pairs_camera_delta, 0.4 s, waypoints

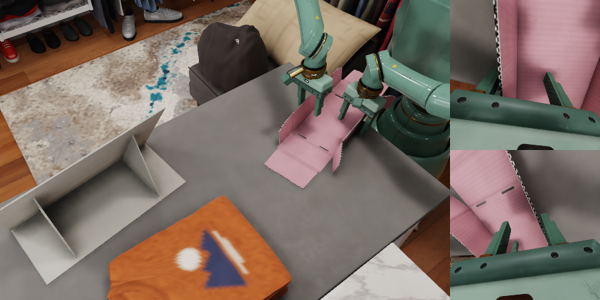R 251 -130 1194, 8 69 72, -62 -54 58, 55. L 390 -81 1229, -12 68 72, -65 -61 46, 71. Base. Camera 925, 0 -62 -78

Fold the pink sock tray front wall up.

R: position x=+11 y=+18 z=+0 rotation rx=+1.1 ry=-0.6 rz=+0.5 grip=-7 | L: position x=+2 y=+3 z=+7 rotation rx=-0.5 ry=+1.1 rz=-0.3 grip=+1 | base forward=+0 left=+0 turn_left=+0.0
